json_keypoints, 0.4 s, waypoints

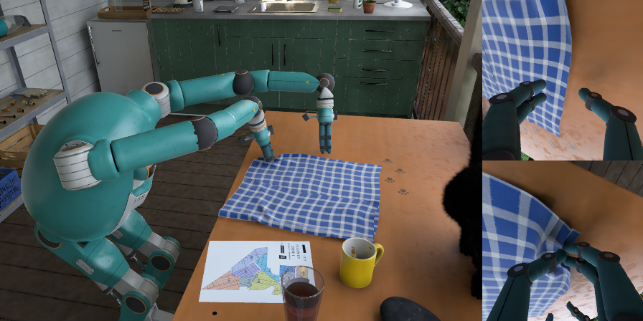R 493 300 15, 23 22 -95, -36 92 13, 0, tips 0 -3 138, 12 9 142, -12 7 142. L 692 357 42, 11 -38 -92, 2 93 -38, 49, tips 0 34 146, 12 -33 146, -12 -33 146. Camera 736 -1013 783, -22 83 -50, 97 24 -4
{"right": {"points": [465.6, 272.8, 128.7, 496.3, 290.3, 13.6, 489.1, 308.8, 16.2], "thumb": [0.0, -2.9, 138.3], "index": [11.5, 8.8, 141.9], "middle": [-11.5, 7.2, 141.7]}, "left": {"points": [678.7, 402.6, 152.8, 692.6, 389.1, 29.4, 690.9, 325.3, 55.5], "thumb": [0.0, 33.5, 145.7], "index": [11.5, -32.5, 146.4], "middle": [-11.5, -32.6, 146.4]}}

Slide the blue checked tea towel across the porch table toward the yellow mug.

{"right": {"points": [467.8, 269.6, 128.3, 496.7, 287.4, 12.8, 489.6, 305.9, 15.6], "thumb": [0.0, 12.7, 130.1], "index": [11.5, -7.3, 136.1], "middle": [-11.5, -7.4, 136.2]}, "left": {"points": [679.0, 402.5, 152.7, 692.8, 389.2, 29.3, 691.1, 324.9, 55.5], "thumb": [0.0, 33.8, 145.7], "index": [11.5, -32.9, 146.4], "middle": [-11.5, -32.9, 146.5]}}
